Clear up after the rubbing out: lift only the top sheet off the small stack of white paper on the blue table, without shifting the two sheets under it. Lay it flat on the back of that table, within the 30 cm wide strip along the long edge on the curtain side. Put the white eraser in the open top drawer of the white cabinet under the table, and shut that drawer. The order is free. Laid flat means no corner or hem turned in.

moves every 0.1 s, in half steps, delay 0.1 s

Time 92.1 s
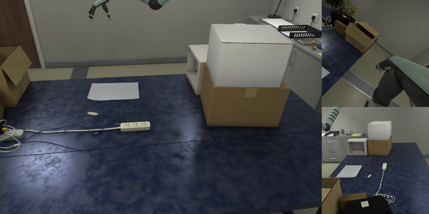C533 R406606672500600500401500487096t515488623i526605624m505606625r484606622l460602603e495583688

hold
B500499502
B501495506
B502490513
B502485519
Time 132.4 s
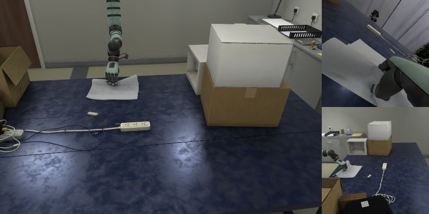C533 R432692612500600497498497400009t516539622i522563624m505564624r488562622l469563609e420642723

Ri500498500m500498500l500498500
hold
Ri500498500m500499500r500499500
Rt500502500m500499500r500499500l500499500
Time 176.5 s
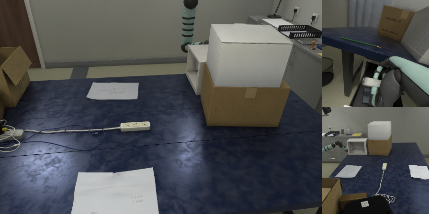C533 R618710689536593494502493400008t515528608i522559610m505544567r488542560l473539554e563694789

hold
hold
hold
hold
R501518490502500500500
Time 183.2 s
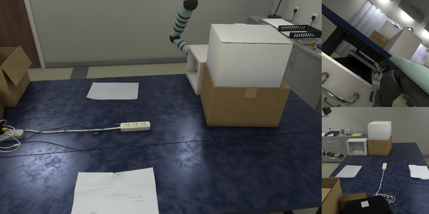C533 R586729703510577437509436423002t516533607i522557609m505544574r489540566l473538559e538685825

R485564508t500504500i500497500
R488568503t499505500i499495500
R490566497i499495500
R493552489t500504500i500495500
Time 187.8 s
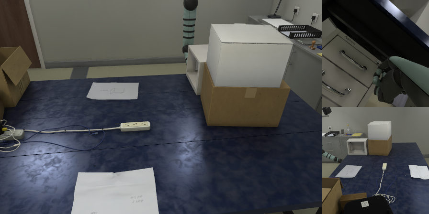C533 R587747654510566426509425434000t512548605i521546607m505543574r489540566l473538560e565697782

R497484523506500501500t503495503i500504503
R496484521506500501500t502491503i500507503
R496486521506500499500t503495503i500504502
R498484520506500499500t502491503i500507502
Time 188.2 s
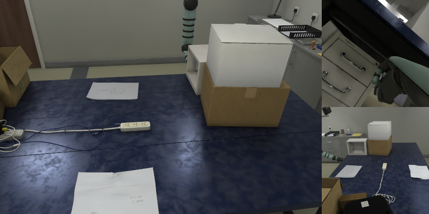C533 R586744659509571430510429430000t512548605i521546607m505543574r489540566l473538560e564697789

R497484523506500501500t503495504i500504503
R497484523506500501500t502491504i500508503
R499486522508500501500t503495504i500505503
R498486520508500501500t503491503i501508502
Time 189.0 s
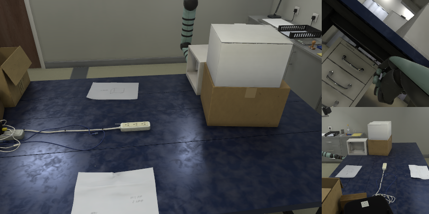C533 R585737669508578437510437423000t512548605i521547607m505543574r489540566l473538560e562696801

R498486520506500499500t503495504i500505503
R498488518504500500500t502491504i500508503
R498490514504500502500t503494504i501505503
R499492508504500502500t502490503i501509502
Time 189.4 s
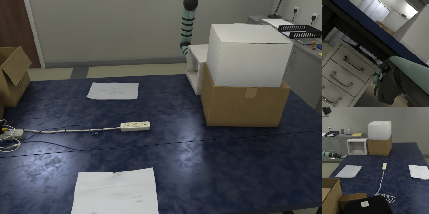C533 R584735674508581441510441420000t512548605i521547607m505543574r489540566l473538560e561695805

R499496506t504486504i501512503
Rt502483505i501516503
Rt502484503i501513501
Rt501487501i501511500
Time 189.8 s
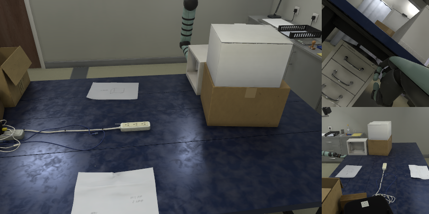C533 R584733675507582443511442419000t515536609i522558609m505543574r489540566l473538560e561695807

Rt501488499i501511500
Rt501489498i501511500
Rt500491502i500507502
Rt500499500i500501500
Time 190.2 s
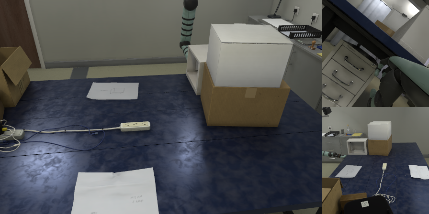C533 R584733675507582443511442419022t515520608i523572610m505543574r489540566l473538560e561695807

Rt500499500i500501500
Rt500497501i500504502
Rt500493505i501508507
Rt500490511i501510511
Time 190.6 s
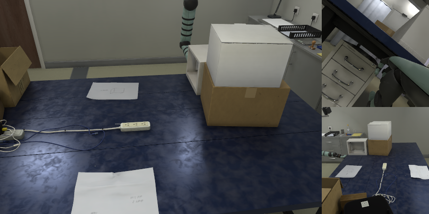C533 R584733675507582443511442419030t515515610i524578612m505543574r489540566l473538560e561695807

Rt500490513i501510512
Rt500490510i500506508
Ri500506504
Ri500503501
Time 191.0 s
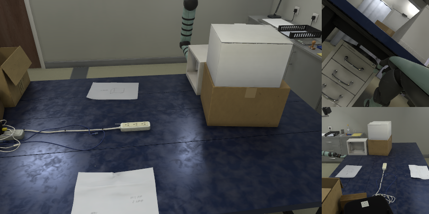C533 R584733675507582443511442419049t515502624i524590625m505543574r489540566l473538560e561695807

Rt500499500
hold
hold
hold
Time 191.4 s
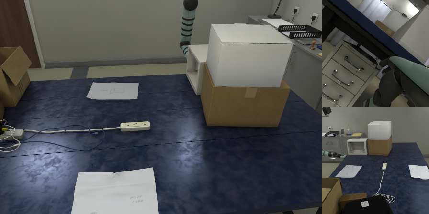C533 R584733675507582443511442419052t515501624i525592625m505543574r489540566l473538560e561695807

hold
hold
hold
hold
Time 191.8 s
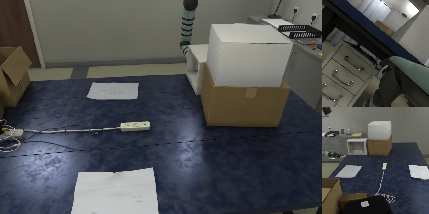C533 R584733675507582443511442419052t515501624i525592625m505543574r489540566l473538560e561695807

hold
hold
hold
hold
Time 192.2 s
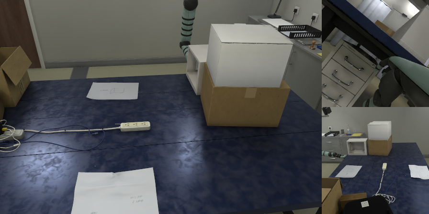C533 R584733675507582443511442419052t515501624i525592625m505543574r489540566l473538560e561695807

done
